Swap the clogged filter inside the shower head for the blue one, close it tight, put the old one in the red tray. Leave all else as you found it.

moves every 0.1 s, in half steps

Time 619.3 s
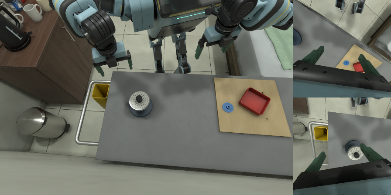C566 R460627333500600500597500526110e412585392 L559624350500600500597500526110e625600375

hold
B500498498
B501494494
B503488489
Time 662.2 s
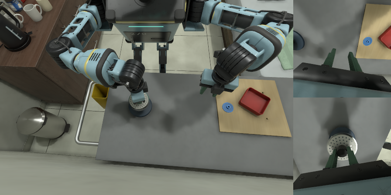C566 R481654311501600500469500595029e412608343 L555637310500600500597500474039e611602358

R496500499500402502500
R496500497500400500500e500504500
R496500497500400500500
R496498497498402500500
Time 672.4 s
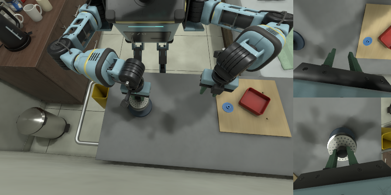C566 R481652311500600501402500517029e412609343 L554637309500600500597500474039e611601358

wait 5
R502498500
hold
hold
hold
R500498500
R500496500
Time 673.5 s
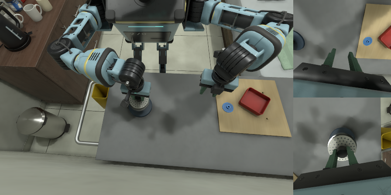C566 R481651311500600501402500517029e413609343 L554637309500600500597500474039e611601358

R500494500
R500494500
R500496500
R500496500
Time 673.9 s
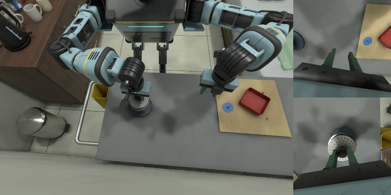C566 R481650311500600501401500517029e412609343 L554637309500600500597500474039e611601358

hold
R500496500
R500496500
R500496500e497488503
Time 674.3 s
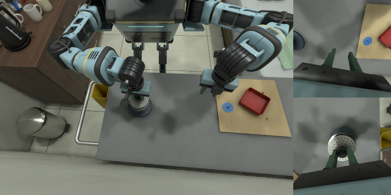C566 R481649311500600501402500517029e413608343 L554637309500600500597500474039e611601358

R500496500
R500494500
hold
hold
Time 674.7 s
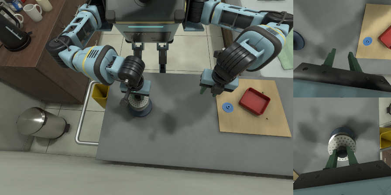C566 R481649311500600501402500517029e413607343 L554637309500600500597500474039e611602358

hold
R500498500
R498496500
R498494500
R500490500
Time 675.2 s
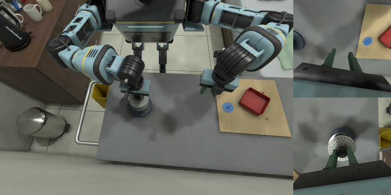C566 R481648311500600501402500517029e413606343 L554637309500600500597500474039e611602358

R500488500
R500488500
R500490500
R500490500
